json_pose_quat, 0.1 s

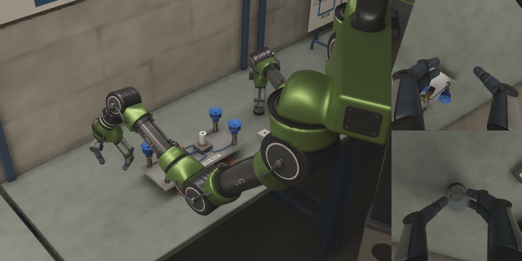R 502 -656 49, -2 6 -100, -33 94 6, 33, tips 0 -24 144, 12 26 146, -12 26 146. L 690 54 208, -7 -1 -100, 98 17 -7, 64, tips 0 41 145, 12 -40 146, -12 -40 146. Base. Camera -142 1070 1284, 38 -70 -60, -89 -46 -2
{"right": {"position": [0.502, -0.656, 0.049], "rotation": [0.005, 0.170, -0.985, -0.029], "gripper": 0.033, "thumb": [0.000, -0.024, 0.144], "index": [0.012, 0.026, 0.146], "middle": [-0.012, 0.026, 0.146]}, "left": {"position": [0.690, 0.054, 0.208], "rotation": [0.021, -0.642, -0.766, 0.027], "gripper": 0.064, "thumb": [0.000, 0.041, 0.145], "index": [0.012, -0.040, 0.146], "middle": [-0.012, -0.040, 0.146]}, "base": [0.000, 0.000, 0.000]}

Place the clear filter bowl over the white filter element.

{"right": {"position": [0.502, -0.656, 0.072], "gripper": 0.018, "thumb": [0.000, 0.001, 0.133], "index": [0.012, 0.005, 0.139], "middle": [-0.012, 0.004, 0.139]}, "left": {"position": [0.690, 0.054, 0.230]}}
